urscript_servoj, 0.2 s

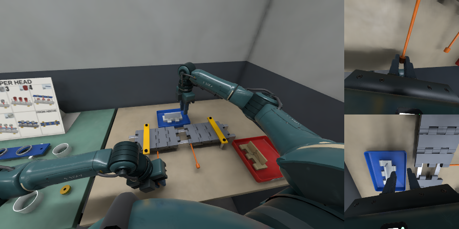R joints 74 38 -65 77 -106 102 -58, 549 -254 114, -1 0 -100, -100 -5 1, 30. L joints 67 22 -89 124 -112 76 -90, 272 -42 41, -6 -33 -94, -17 -92 34, 14. Torso joints 375. Base. Camera 109 -29 493, 72 -26 -64, -34 -94 0
servoj([1.2885, 0.6659, -1.1284, 1.3490, -1.8438, 1.7789, -1.0135]) # right
rq_move(186) # right
servoj([1.1647, 0.3806, -1.5475, 2.1570, -1.9545, 1.3219, -1.5733]) # left
rq_move(223) # left
set_torso([0.375])
set_base([0.000, 0.000, 0.0000])

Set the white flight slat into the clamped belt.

servoj([1.3138, 0.5483, -1.1446, 1.1834, -1.8878, 1.7482, -0.9296]) # right
rq_move(255) # left
